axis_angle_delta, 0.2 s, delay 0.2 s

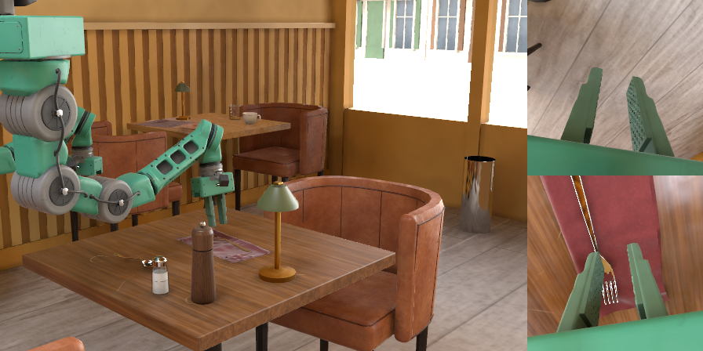R 492 -411 808, -8 -16 -98, -89 46 0, 27. L 565 65 813, 0 0 -100, 3 100 0, 28. Base. Camera -1141 -1151 1351, 91 34 -22, 35 -94 0

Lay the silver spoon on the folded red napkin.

right position: -7.7 5.8 0.0; rotation: 0.86 -0.32 0.40 4.6
left position: -0.1 0.1 0.0; rotation: 0.78 0.30 -0.54 0.1
base: 0.0 0.0 0.0
